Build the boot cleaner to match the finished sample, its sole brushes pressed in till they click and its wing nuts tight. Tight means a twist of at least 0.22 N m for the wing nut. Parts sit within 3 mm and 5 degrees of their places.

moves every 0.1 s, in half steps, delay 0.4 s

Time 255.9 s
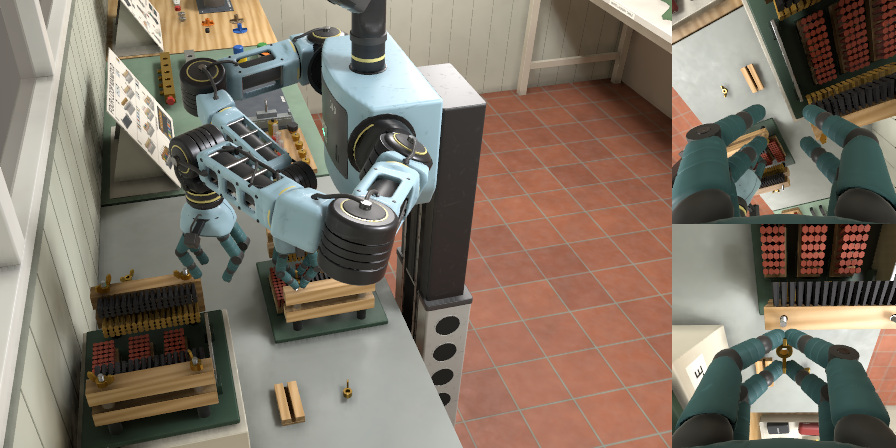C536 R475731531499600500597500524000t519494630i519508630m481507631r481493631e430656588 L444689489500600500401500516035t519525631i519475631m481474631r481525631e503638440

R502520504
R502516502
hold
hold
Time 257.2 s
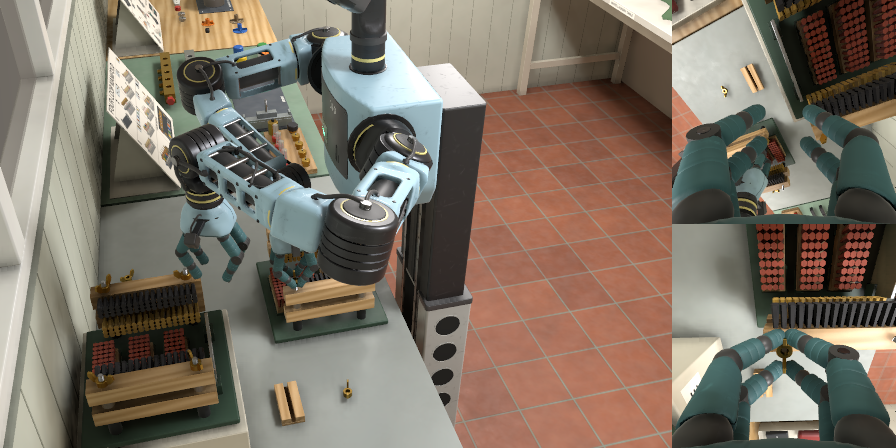C536 R474736536502600500597498524000t519494630i519508630m481507631r481493630e428658594 L444689489500600500401500516035t519525631i519475631m481474631r481525631e503638440

hold
R502500504t500514493i500475485m500475484r500524485
R502498504t500505498i500491496m500491496r500509496
Rt500499500i500501500m500501500r500499500
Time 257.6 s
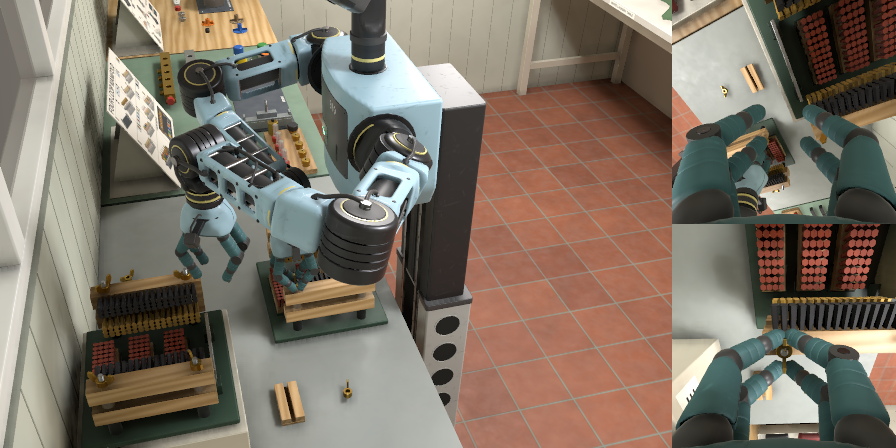C536 R474738536502600500597498524000t519494630i519508630m481507631r481493630e428659593 L444689489500600500401500516035t519525631i519475631m481474631r481525631e503638440

R502496504t500497500i500503500m500503500r500497500
R502488504t500496500i500505500m500505500r500496500
R500478504t500482500i500517500m500517500r500483500
R488466508t500475501i500527500m500527500r500472500
R468460518500502500500t500474500i500525500m500526500r500474500
R428468534500510502500
R392486552500520500500
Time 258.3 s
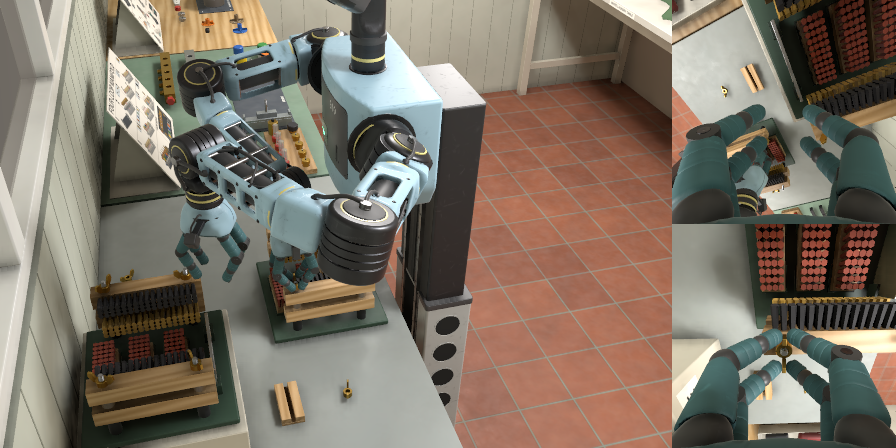C536 R474737536502600500597498524003t519491631i519511631m481510631r481490631e428658593 L444689489500600500401500516035t519525631i519475631m481474631r481525631e503638440

R366502563500526500500
R356516569500530500500
R354524571502530502500
R354530569502530502500e502500590
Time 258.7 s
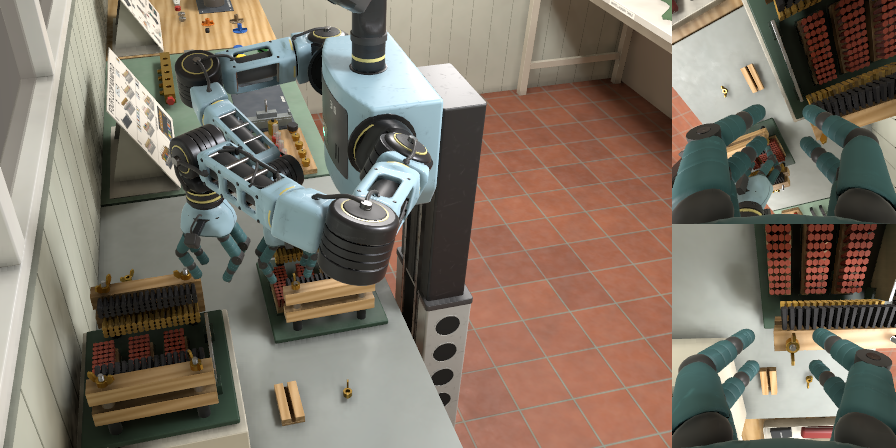C536 R469731539502600500598498522058t519462631i519537631m481537631r481463631e425655599 L445689488500600500401500516035t519525631i519475631m481474631r481525631e503638440

R356534569502532504500e506504580
R356538569500532504500e508508564
R354542569500532504500
R354544569500534502500
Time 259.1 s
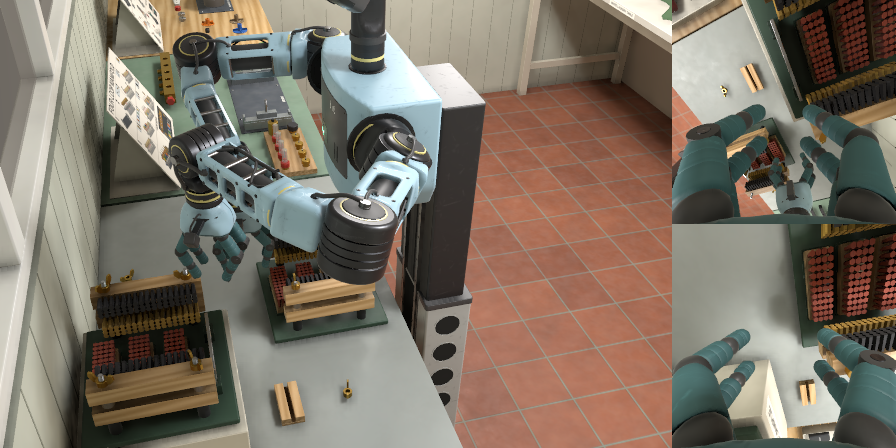C536 R445733549503600499600497506063t519460631i519540631m481540631r481460631e422654619 L444689489500600500401500516035t519525631i519475631m481474631r481525631e503638440

R354546567502534502500
R356548565502536502500
R358552565502538504500
R362554563500538504500
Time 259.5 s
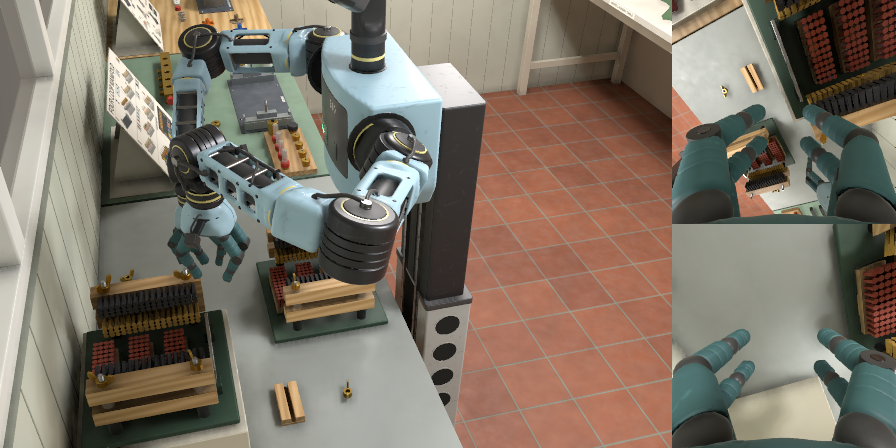C536 R420739560502600500599498488064t519460631i519540631m481540631r481460631e423655631 L445689489500600500401500516035t519525631i519475631m481474631r481525631e503638439

R376554557500538504500
R392552548500534504500
R422546536500526504500
R450540522500516504500
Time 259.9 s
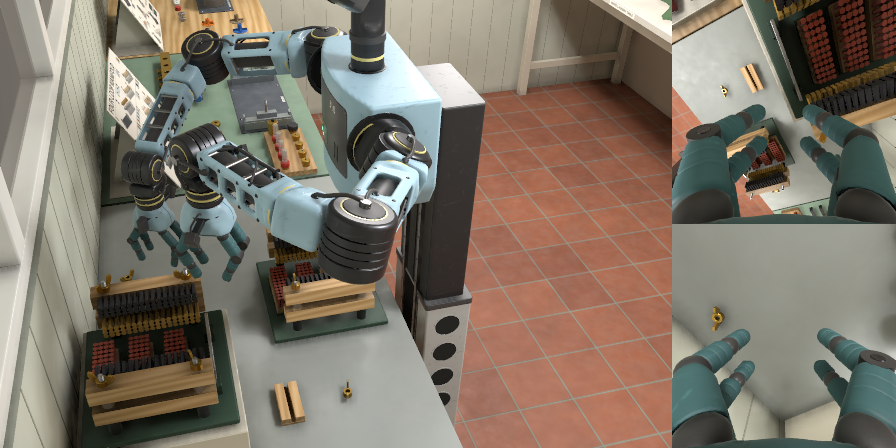C536 R395748571502600500595498467064t519460631i519540631m481540631r481460631e424660633 L444689489500600500401500516035t519525631i519475631m481474631r481525631e503638440

R476524510
R492512502
hold
R502500500
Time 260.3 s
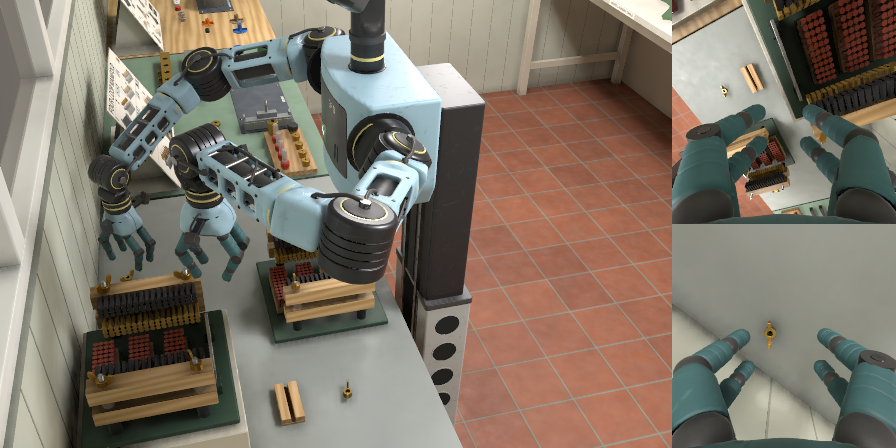C536 R375757580502600500586498449064t519460631i519540631m481540631r481460631e425668627 L444689489500600500401500516035t519525631i519475631m481474631r481525631e503638440

hold
hold
hold
hold
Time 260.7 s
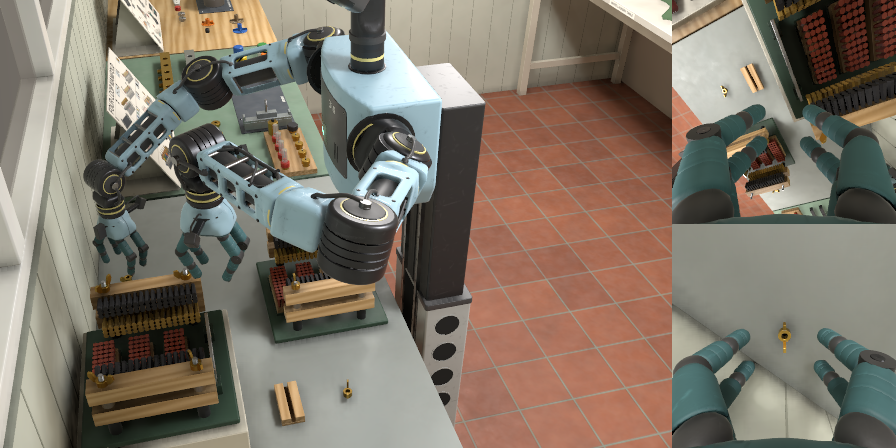C536 R372760581501600500584499446064t519460631i519540631m481540631r481460631e425670624 L444689489500600500401500516035t519525631i519475631m481474631r481525631e503638439

R504498498
hold
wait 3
R502516502t500512500i500488500m500488500r500512500
R502532502502502502500
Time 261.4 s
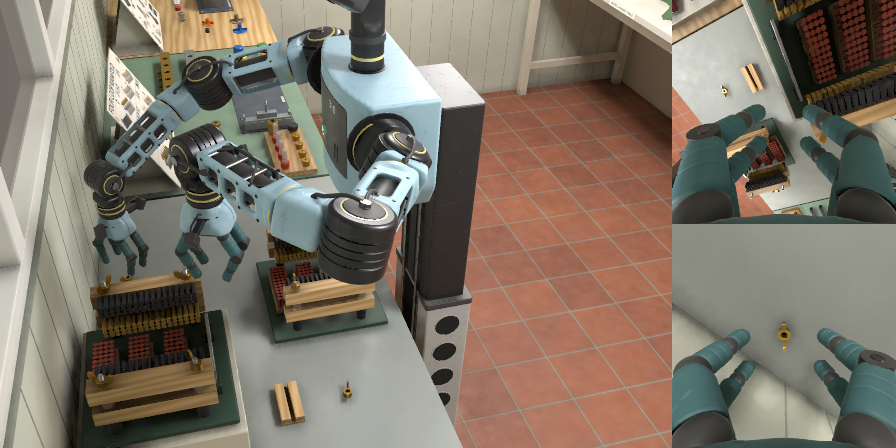C536 R372760580500600500584500446064t519460631i519540631m481540631r481460631e425670624 L444689489500600500401500516035t519525631i519475631m481474631r481525631e503638439

R502546500t500512500i500488500m500488500r500512500
R500544500t500503499i500495499m500495499r500505499
R502536500t500510498i500484496m500484496r500516496
R502524502t500503500i500495499m500495499r500505499
Rt500511498i500484496m500484496r500516496
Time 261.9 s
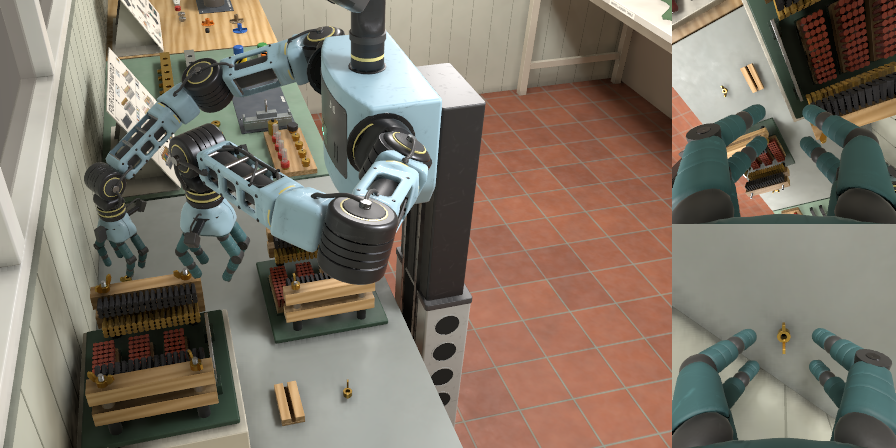C536 R372762580500600500584500446047t519469631i519532631m481532631r481468631e425672623 L444689489500600500401500516035t519525631i519475631m481474631r481525631e503638439

R504506502t500498501i500504502m500504502r500496502
Rr500494502
hold
hold
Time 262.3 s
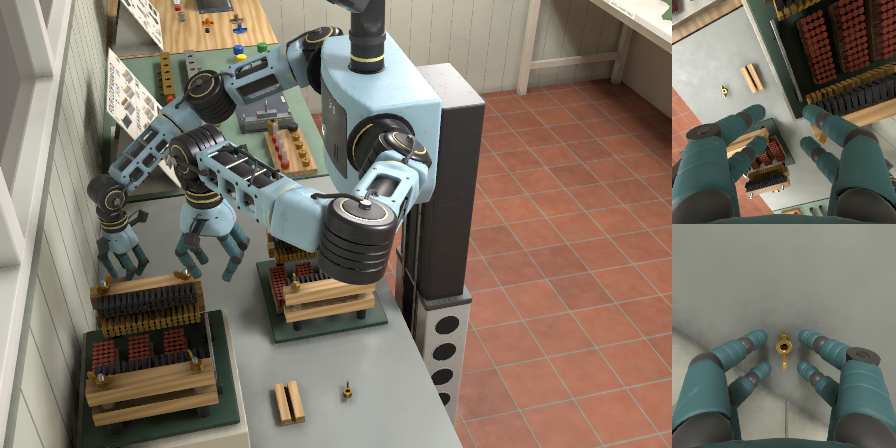C536 R372769580500600501584500446028t519477630i519521629m481522630r481479630e427676618 L444689489500600500401500516035t519525631i519475631m481474631r481525631e503638440

R502498502
hold
hold
Rt500504500i500495500m500495500r500505500
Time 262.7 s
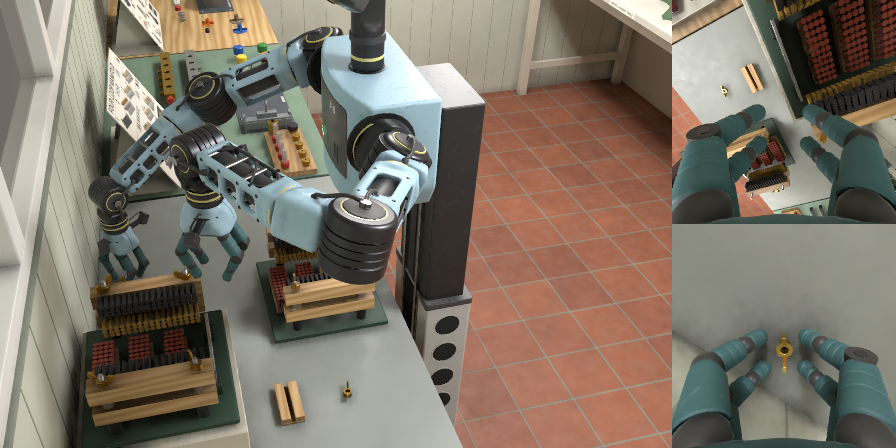C536 R372770580500600501584501446030t519476631i519522631m481523631r481477631e427677618 L444689489500600500401500516035t519525631i519475631m481474631r481525631e503638439

hold
Rt500504500i500495500m500495500r500505500
Rt500504500i500495500m500495500r500505500
Rt500504500i500495500m500495500r500505500
Rt500504500i500495500m500495500r500505500
Rt500504500i500495500m500495500r500505500
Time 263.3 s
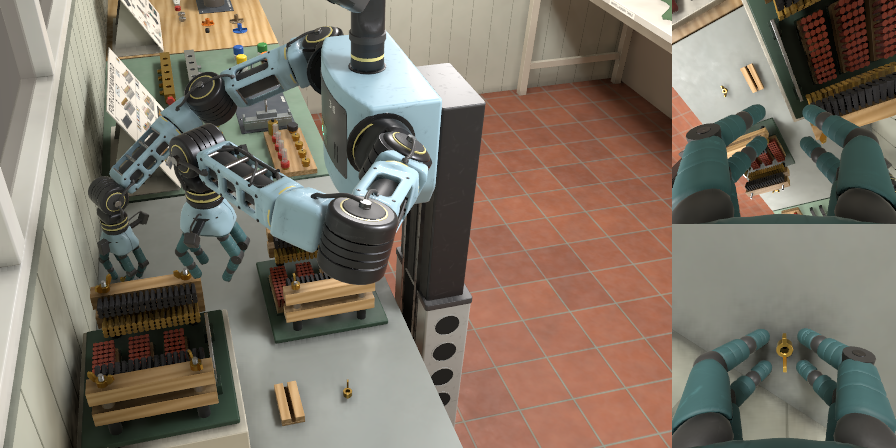C536 R372770580500600501584501446024t519479631i519520631m481520631r481480631e427677618 L444689489500600500401500516035t519525631i519475631m481474631r481525631e503638439

Rt500504500i500495500m500495500r500505500
Rt500504500i500495500m500495500r500505500
Rt500504500i500495500m500495500r500505500
Rt500504500i500495500m500495500r500505500
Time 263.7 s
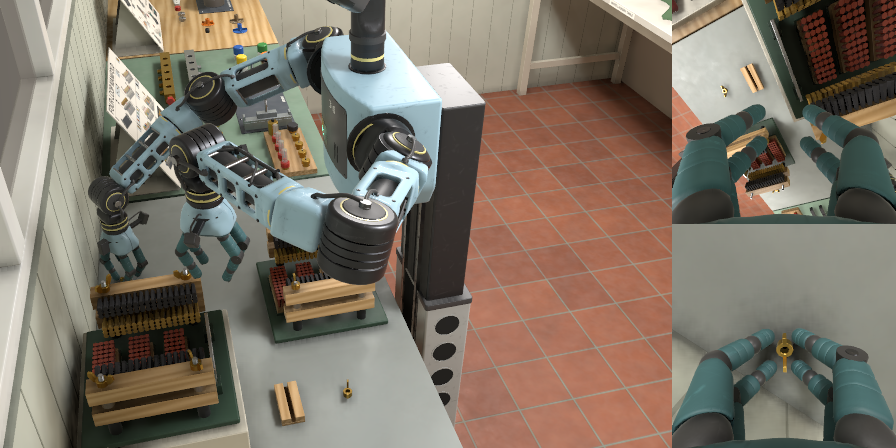C536 R372770580500600501584501446014t519484631i519514631m481515631r481485631e427677618 L444689489500600500401500516035t519525631i519475631m481474631r481525631e503638439

Rt500504500i500495500m500495500r500505500
Ri500499500m500500499r500500499
Rt500507496i500487493m500486493r500513493
Rt500515492i500475485m500474485r500525485
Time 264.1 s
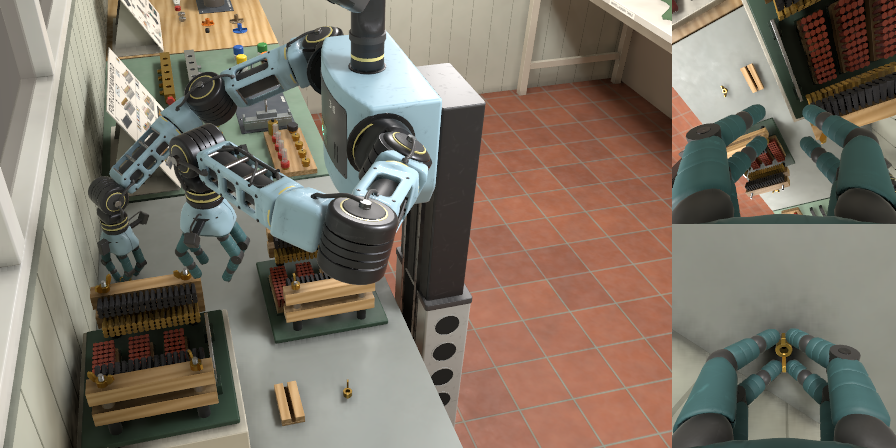C536 R372770580500600501584501446004t519489631i519509631m481509631r481491631e427677618 L444689489500600500401500516035t519525631i519475631m481474631r481525631e503638439

Rt500521488i500467477m500467478r500533478
R504494502t500520488i500469478
R504488502
R504474502t500519489
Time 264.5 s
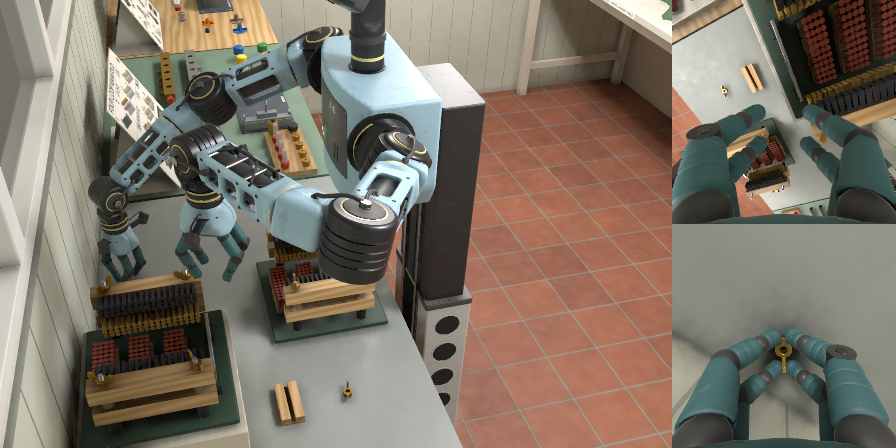C536 R372770580500600501584501446000t519491630i519507631m481507631r481492631e427677618 L444689489500600500401500516035t519525631i519475631m481474631r481525631e503638440

R502460500
R502448502
R502442502
R502450502
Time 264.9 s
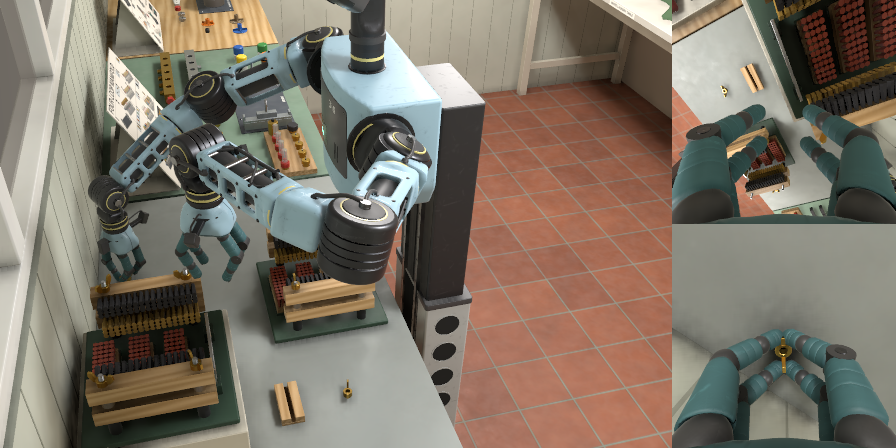C536 R372769580500600501584501446000t519492630i519506631m481507631r481493630e427676619 L444689489500600500401500516035t519525631i519475631m481474631r481525631e503638439

hold
hold
hold
hold
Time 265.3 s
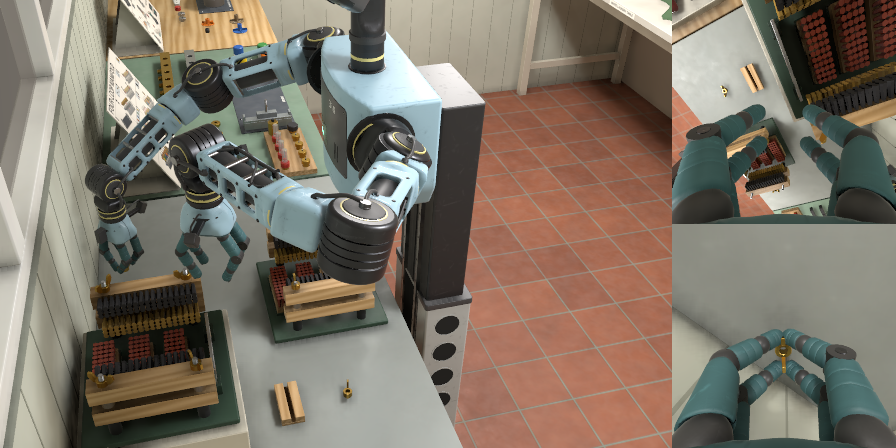C536 R372761580499600501584501446000t519492630i519506631m481507631r481493630e425671623 L444689489500600500401500516035t519525631i519475631m481474631r481525631e503638439

B499500500
R504498502 B493499500
B481497500
B467494500
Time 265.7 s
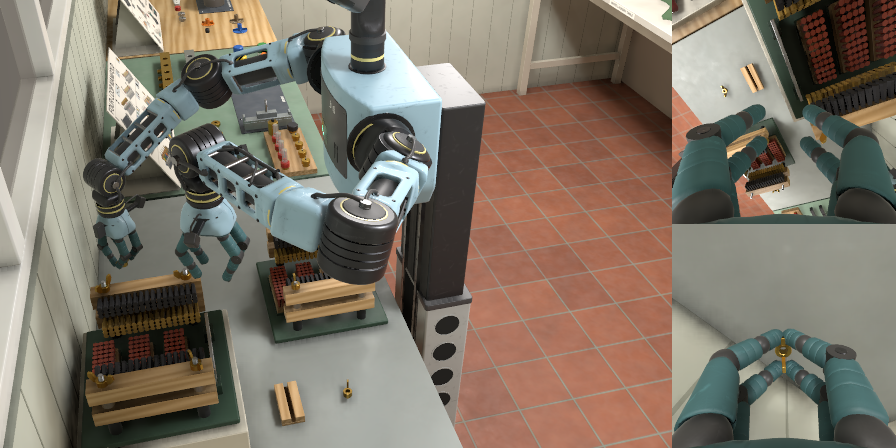C536 R372758580500600501584501446000t519492630i519506631m481507631r481493630e425669624 L444689489500600500401500516035t519525631i519475631m481474631r481525631e503638439

B456492500
B447490500
R508494506498500500500 B441489500
B438489500
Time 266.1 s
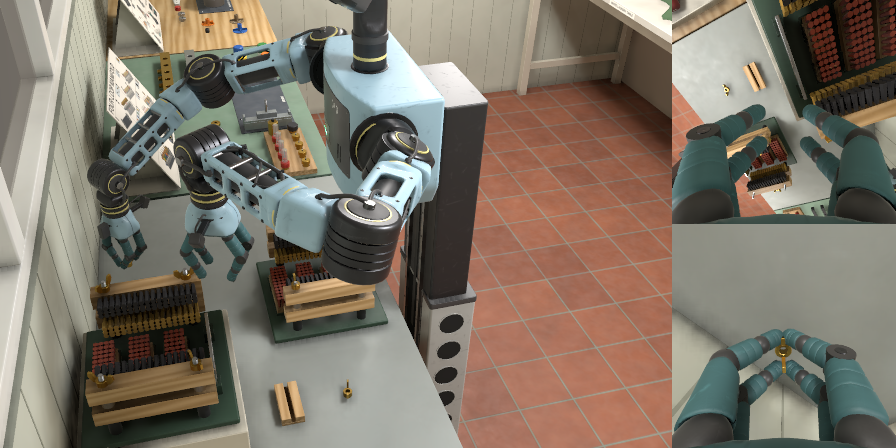C536 R375759582500600501584500446000t519492630i519506631m481507631r481493630e428669626 L448690490501600500401501516035t519525631i519475631m481474631r481525631e507638441

B440489500
R498502498 B444490500
B452491500
B463493500
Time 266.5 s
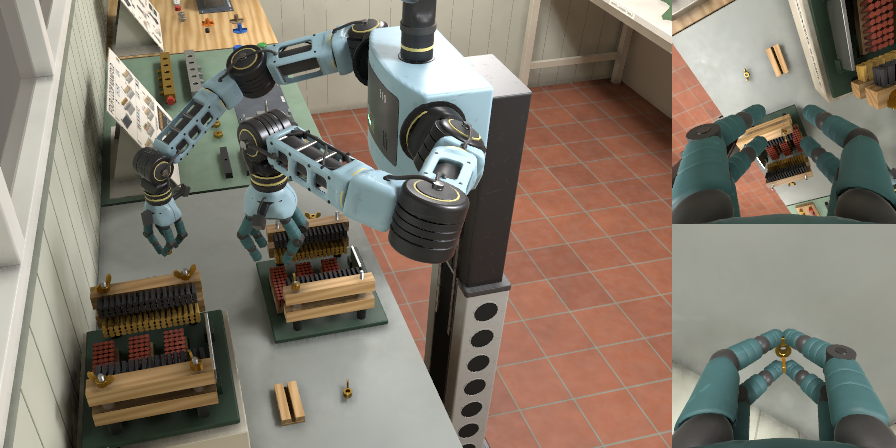C536 R399758592500600500584500446000t519492630i519506631m481507631r481493630e448669636 L471689501500600500401500516035t519525631i519475631m481474631r481525631e527638450

B476495500
B489498500
hold
hold
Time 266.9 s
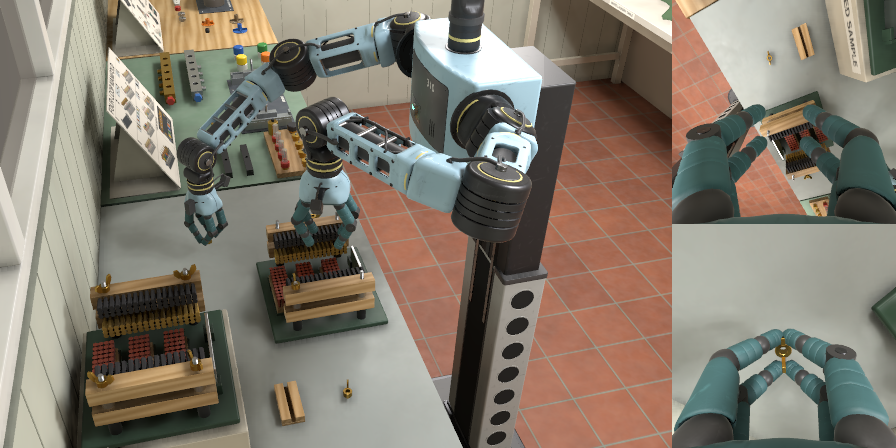C536 R419758602500600500584500446000t519492630i519506631m481507631r481493630e470669645 L492689510500600500401500516035t519525631i519475631m481474631r481525631e548638460

hold
hold
hold
hold
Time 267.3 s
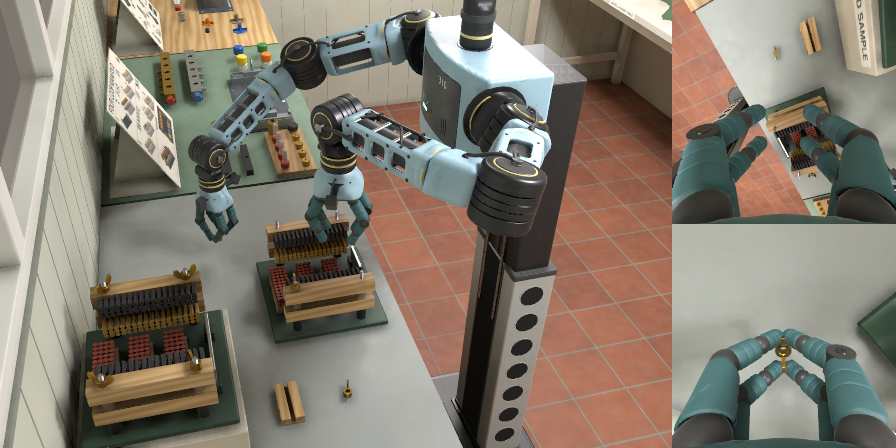C536 R423758603500600500584500446000t519492630i519506631m481507631r481493630e476670647 L495689512500600500401500516035t519525631i519475631m481474631r481525631e554638463

hold
hold
hold
hold
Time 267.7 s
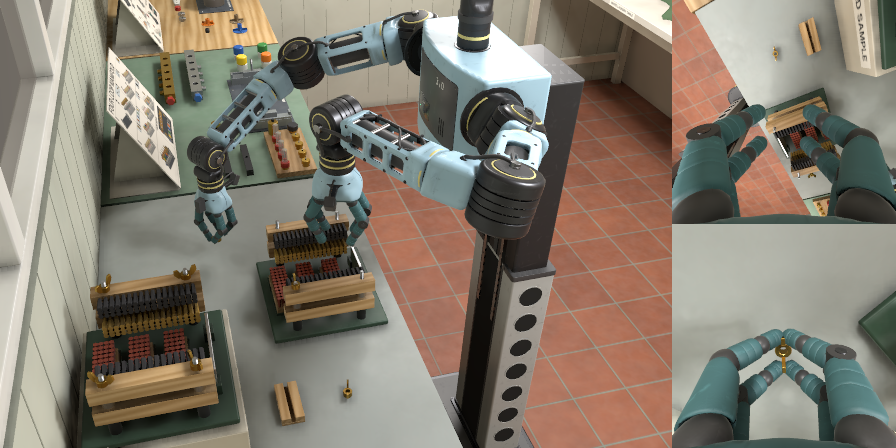C536 R423758603500600500584500446000t519492630i519506631m481507631r481493630e476669648 L496689512500600500401500516035t519525631i519475631m481474631r481525631e554638463

hold
R518474494 L506504480t500499500
R534450486 L506516456i500501500m500501500r500499500
R562422470500498500500 L510554436
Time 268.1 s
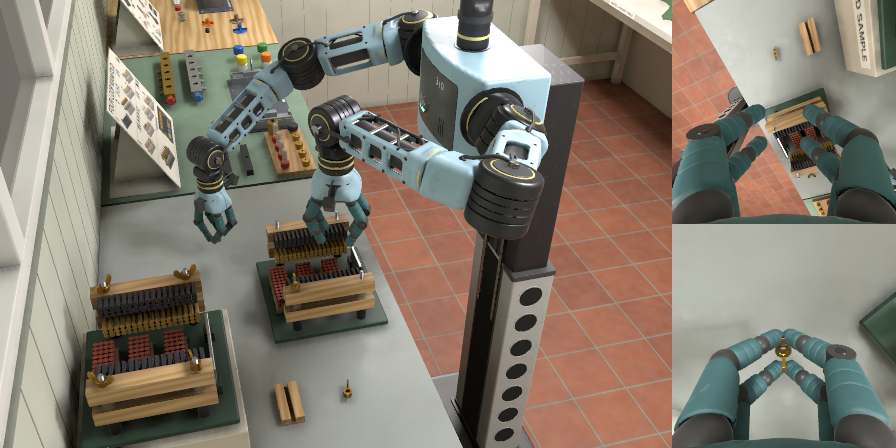C536 R423759603500600500584500446000t519492630i519506631m481507631r481493630e476669648 L495689512500600500401500516035t519525631i519475631m481474631r481525631e554638463

R586406456 L514594430
R608398444 L518630438
R618402439500498498500 L518648450
R618416441500496498500 L516656464e510536498
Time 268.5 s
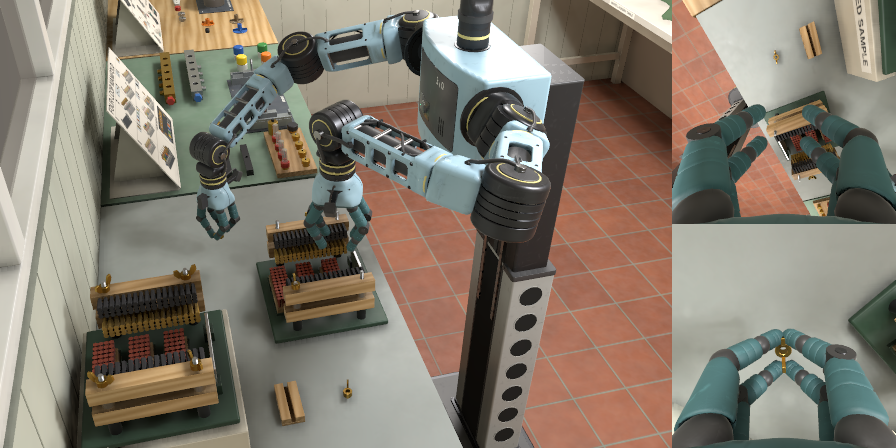C536 R426754602500600500584500446000t519492630i519506631m481507631r481493630e476667650 L496691508500600500401500516034t519525631i519475631m481475631r481525631e556639462

R608434446t500518490i500469477m500468477 L514660474e494530500
R586458458 L512662482
R564478470 L510662488
R538490484 L508652494
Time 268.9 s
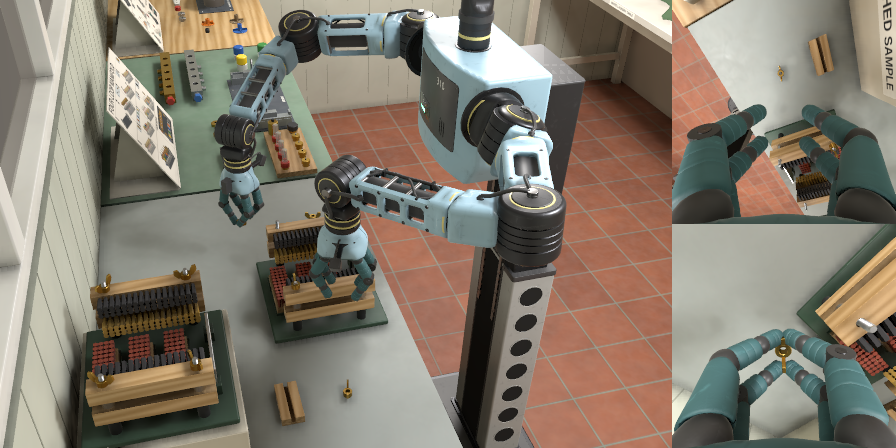C536 R443737592499600500585501447000t519492630i519506631m481507631r481493630e475657657 L498712497501600501401500516033t519525631i519475631m481475631r481524631e564647460

L508636498
L506610502
L504582502
R502500502 L504548502
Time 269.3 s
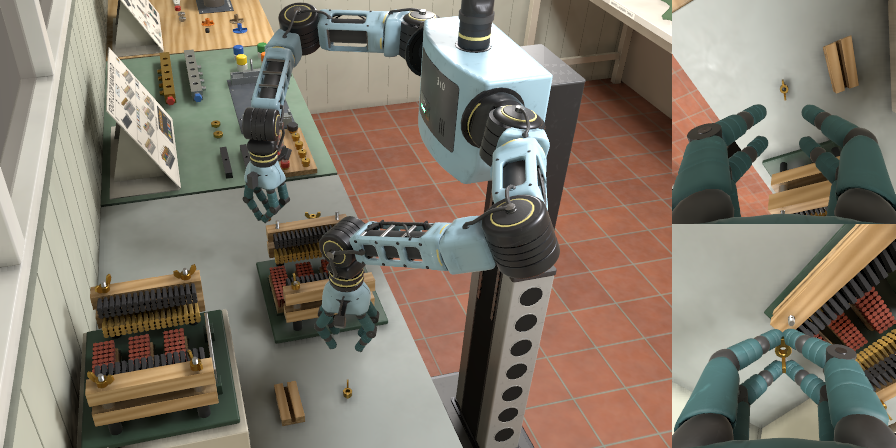C536 R457731585499600500585501448000t519492630i519506630m481507631r481493630e475652657 L500740494501600500401501516033t519524631i519476631m481475631r481524631e561652460

L502522502
Le492498502
hold
hold
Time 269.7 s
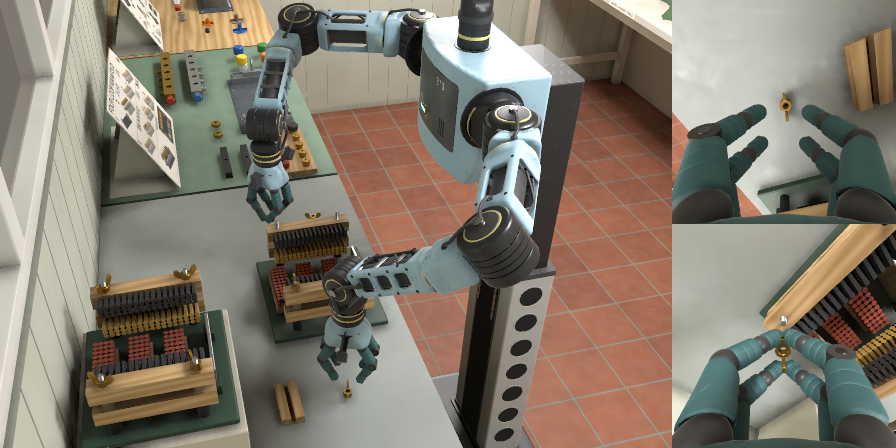C536 R458730585500600500585500448000t519492630i519506630m481507631r481493630e475652656 L500758494501600500401501516033t519524631i519476631m481475631r481524631e554658461

hold
hold
hold
hold
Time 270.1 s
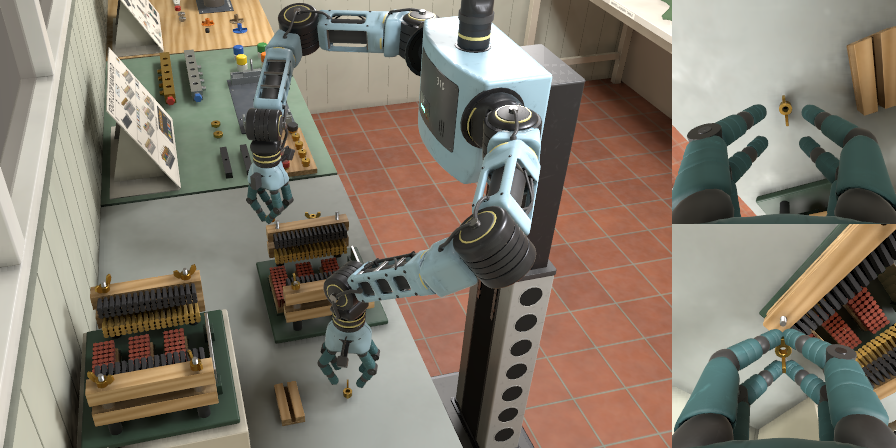C536 R458730585500600500585500448000t519492630i519506630m481507631r481493630e475652656 L500760494500600500401500516033t519524631i519476631m481475631r481524631e553659462

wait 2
R512504520498500498500 L500506500500492500500
R522510534 L500516500500484500500
R522514534498500496500 L498522500500478500500
R514516520 L498526502498478500500
R504518508 L498532500498484502500
R502520502 L500538500
R502516500 L502534500500496500500
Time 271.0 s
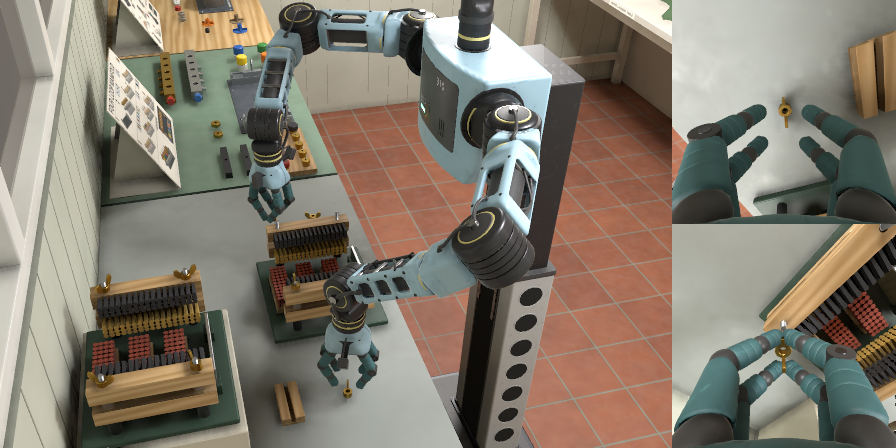C536 R460731587501600499585499448000t519492630i519506630m481507631r481493630e476653659 L500761493500600500401500512033t519524631i519476631m481475631r481524631e552659462

L504524500
R502502502 L502512502
hold
hold
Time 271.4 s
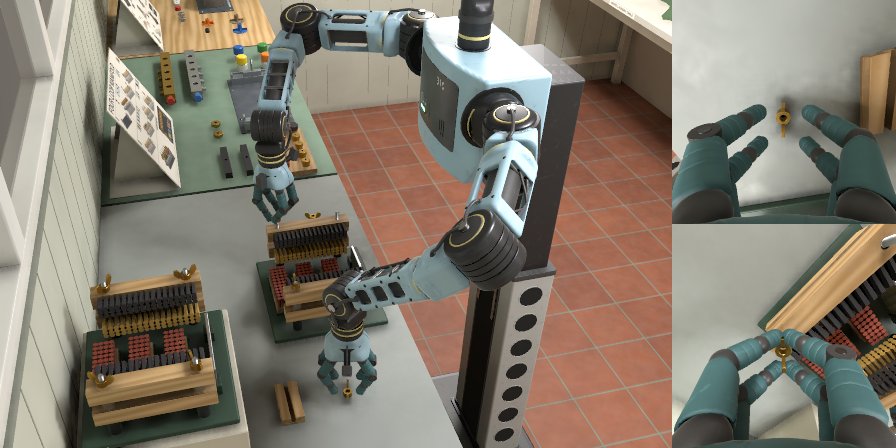C536 R461734589502600499585498448000t519492630i519506630m481507631r481493630e476654661 L499765493500600500400500502033t519524631i519476631m481475631r481524631e550662463

hold
Lt500494500i500505500m500505500r500495500
hold
Lt500494500i500505500m500505500
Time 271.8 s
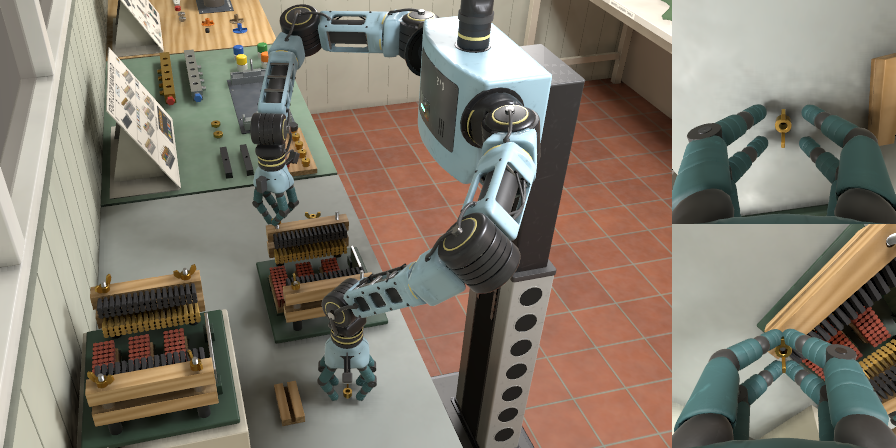C536 R461736589502600499585498448000t519492630i519506630m481507631r481493630e476655660 L499770493500600500400500501033t519524631i519476631m481475631r481524631e548663464

Lt500494500i500505500m500505500r500496500
Lt500494500i500505500m500505500r500496500
Lt500494500i500505500m500505500r500496500
Lt500494500i500505500m500505500r500496500
Lt500494500i500505500m500505500r500496500
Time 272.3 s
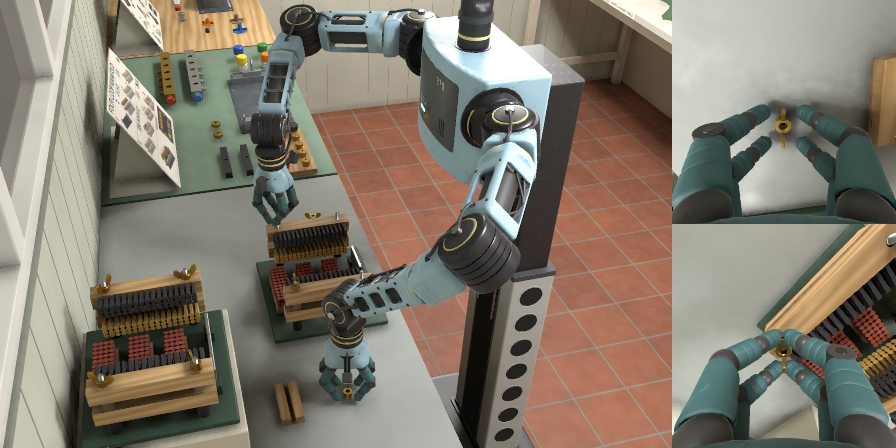C536 R461736589502600499585498448000t519492630i519506630m481507631r481493630e476655660 L499770493500600500400500501023t519519631i519480631m481480631r481520631e548663464

Lt500494500i500505500m500505500r500496500
Lt500495500i500505500m500505500r500496500
Li500505500m500505500r500496500
Lt500500499i500500499m500505500r500496500
